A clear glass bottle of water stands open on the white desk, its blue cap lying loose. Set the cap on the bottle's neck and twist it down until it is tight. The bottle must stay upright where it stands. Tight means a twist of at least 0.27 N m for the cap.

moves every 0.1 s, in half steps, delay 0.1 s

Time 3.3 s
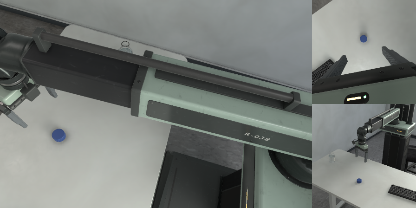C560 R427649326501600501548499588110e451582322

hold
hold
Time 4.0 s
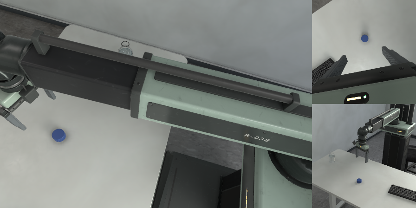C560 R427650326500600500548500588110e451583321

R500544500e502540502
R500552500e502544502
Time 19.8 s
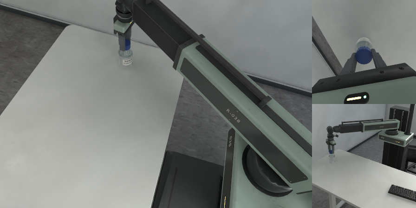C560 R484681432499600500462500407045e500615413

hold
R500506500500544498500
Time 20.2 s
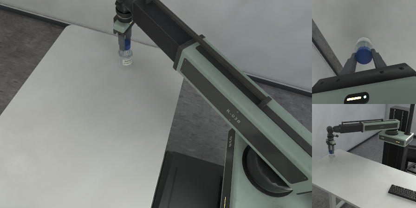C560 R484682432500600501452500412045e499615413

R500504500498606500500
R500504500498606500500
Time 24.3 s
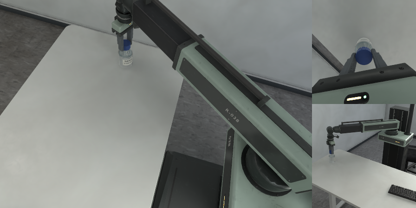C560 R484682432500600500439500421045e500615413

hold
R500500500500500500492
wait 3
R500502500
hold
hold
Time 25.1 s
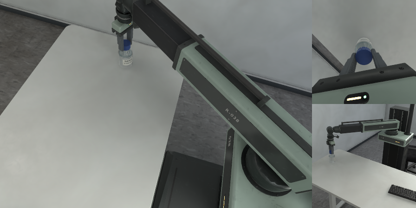C560 R484682432500600500439500421045e500615413

hold
R500504500500544500500
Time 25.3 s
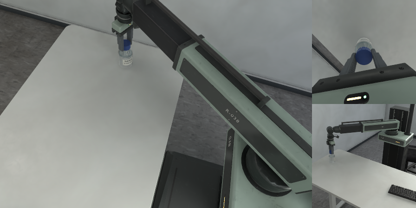C560 R484682432500600500439500421045e500615413

R500504500500588500500
R500502500500604500500
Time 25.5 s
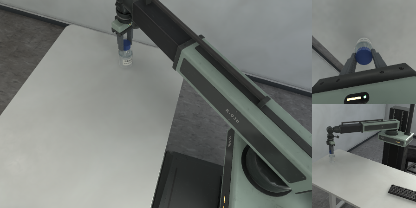C560 R484682432499600500424500436045e500616413

R500502500500606500500
R500502500500606500500
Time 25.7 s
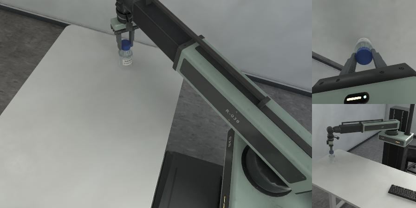C560 R484682432500600500405500469045e500616413

R500502500500608500500
R500502500500606500500
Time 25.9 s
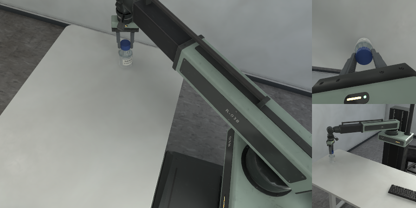C560 R484682432500600500400500508045e500616413

R500502500500606500500
R500502500500606500500
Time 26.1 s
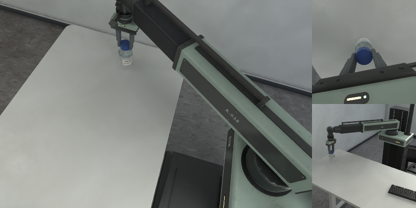C560 R484683432500600500411499546045e500616413

R500502500500606500500
R500500500500606500500
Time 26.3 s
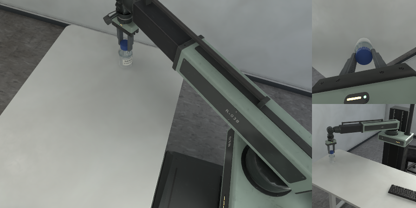C560 R484683432500600500428499569045e500616413

R498500500500598500500
R500500500500562500500
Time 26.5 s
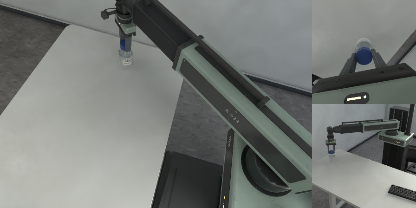C560 R484683432500600500460500592045e500616412

R500500500500524500500
hold
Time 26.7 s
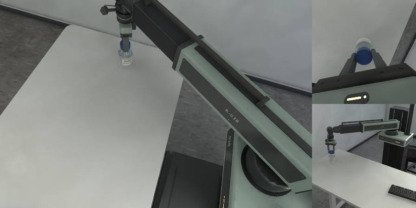C560 R484683432500600500486500599045e500616412

hold
hold
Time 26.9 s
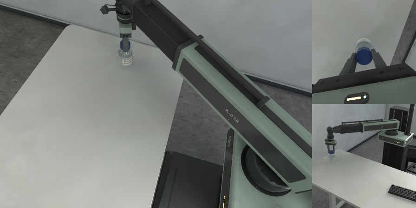C560 R484683432500600500487500599045e500616412

R500502498
R500504498
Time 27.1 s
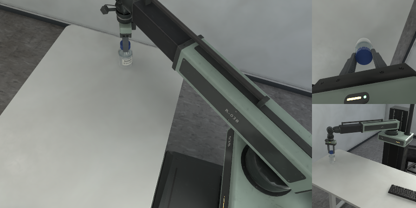C560 R484683432500600500487500599045e500616412

hold
R500506500
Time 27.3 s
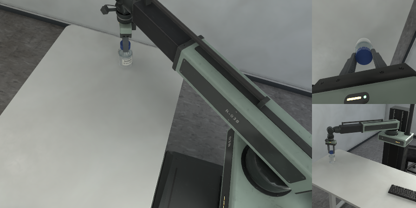C560 R484683432500600501487499599045e500616412

hold
hold
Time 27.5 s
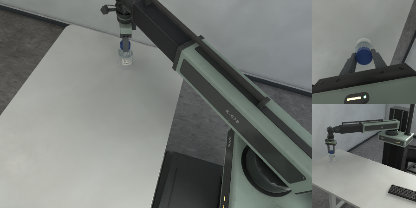C560 R484683432500600501487499599045e500616413

hold
R500506500498518500500
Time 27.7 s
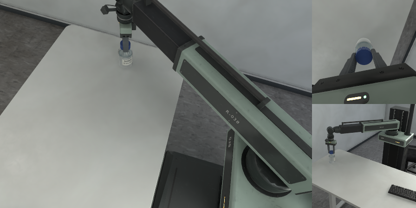C560 R484683432500600501487499599045e500616413

R500506500498536500500
R500504500498544498500
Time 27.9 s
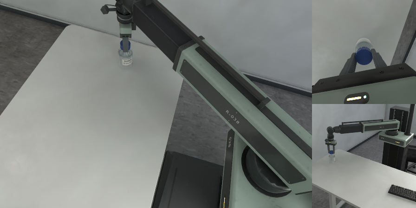C560 R484683432500600501491499600046e500616413

R500504500498546498500
R500504500498546500500
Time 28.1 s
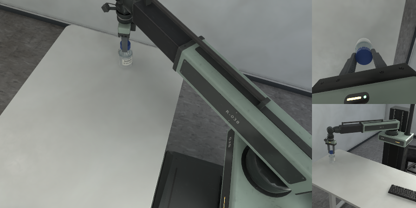C560 R484683432500600500511500599045e500616413

R500504500500544500500
R498504500500528500500
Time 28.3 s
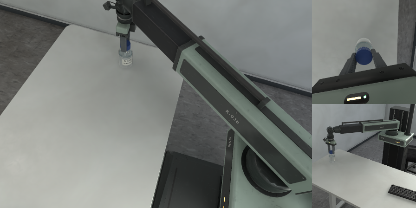C560 R484683432500600501526499596045e500616413

hold
hold
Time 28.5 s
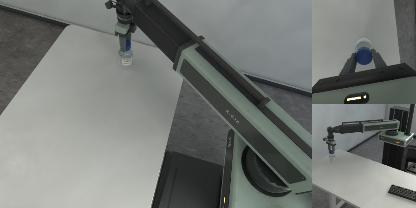C560 R484683432500600501533499594045e500616413

R496504500498504500535
hold
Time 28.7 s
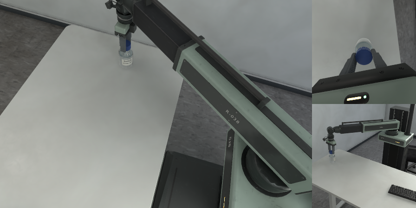C560 R484683432500600501534500594045e500616413

hold
hold
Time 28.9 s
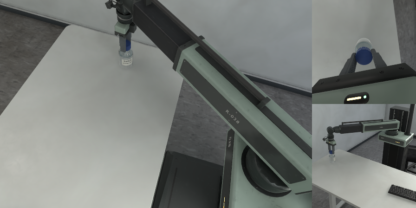C560 R484683432500600501534500594045e500616413

hold
R500498500500500500500
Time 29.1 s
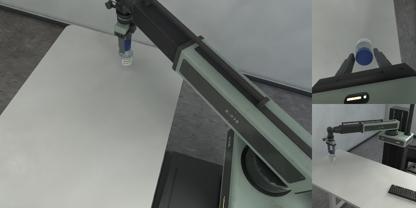C560 R484684432500600500535500594081e500616413

hold
hold
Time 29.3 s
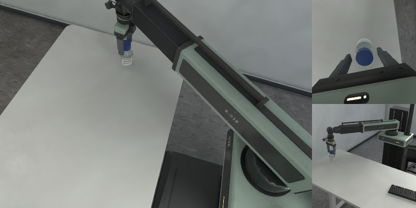C560 R484683432500600500535500594080e500616413

hold
hold
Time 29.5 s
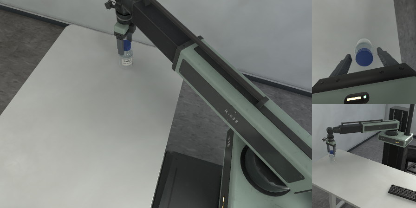C560 R484683432500600500535500594080e500616413

hold
R500496500
R500484500e500484500
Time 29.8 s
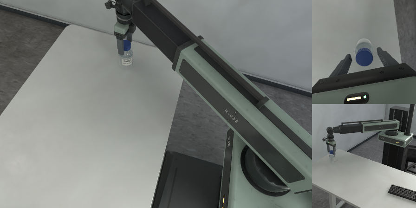C560 R484683432500600500535500594080e500616413

R500468500e500468500
R500452500e500460500
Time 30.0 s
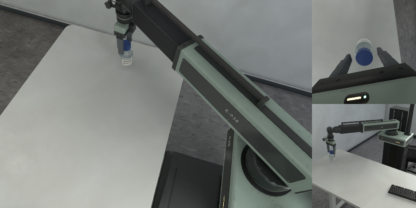C560 R484681432500600500535500594080e500613413

R500442500e500456500
R500442500e500456500
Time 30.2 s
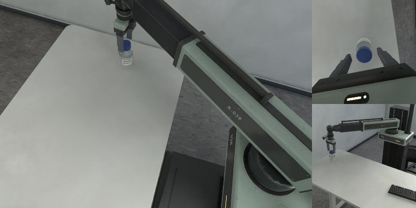C560 R484676432500600500535500594080e500608413

R500442500e500456500
R500442500e500456500
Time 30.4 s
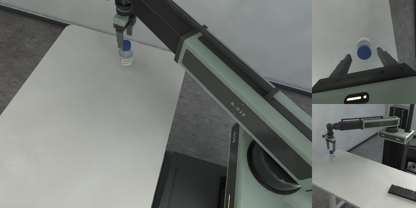C560 R484672432500600500535500594080e500605413

R500444500e500456500
R500452500e500456500
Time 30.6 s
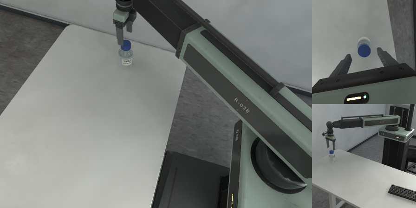C560 R484668432500600500535500594080e500600413

R500466500e500468500
hold
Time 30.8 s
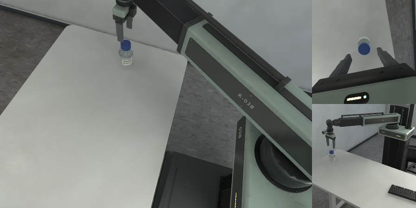C560 R484661432500600500535500594080e500594413

hold
hold
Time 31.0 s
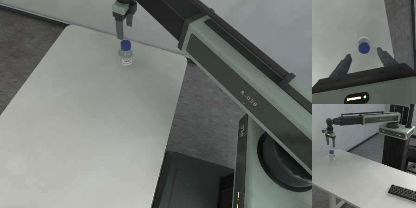C560 R484660432500600500535500594080e500593413

hold
hold
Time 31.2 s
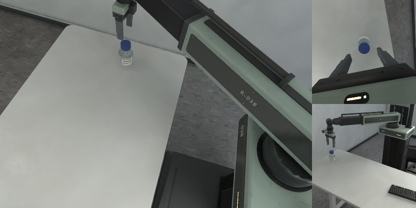C560 R484661432500600500535500594080e500594413

hold
hold
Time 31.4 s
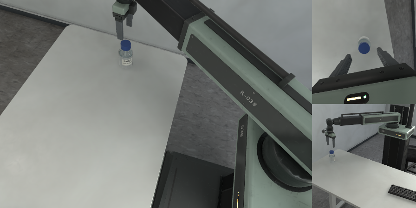C560 R484661432500600500535500594080e500594413

hold
hold
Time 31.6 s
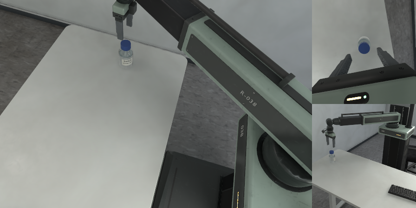C560 R484661432500600500535500594080e500594413

hold
hold
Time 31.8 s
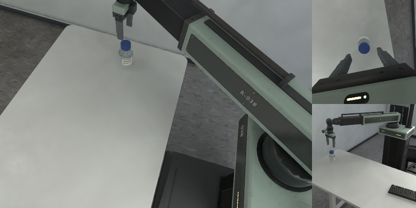C560 R484661432500600500535500594080e500594413

done
